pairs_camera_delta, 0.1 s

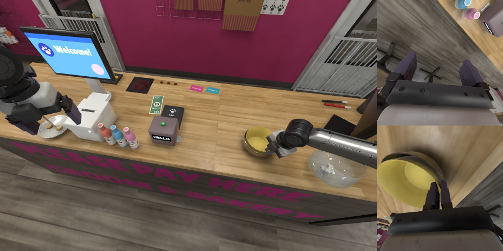R 362 108 669, -4 48 88, 32 84 -44, 7. L -354 -10 406, 0 60 80, 95 -26 19, 94. Camera 677, 0 -60 -80

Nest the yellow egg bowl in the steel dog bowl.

R: position x=+0 y=+4 z=+5 rotation rx=+0.1 ry=+0.0 rz=+0.0 grip=+15 | L: position x=+0 y=+0 z=+0 rotation rx=+0.0 ry=-0.1 rz=-0.1
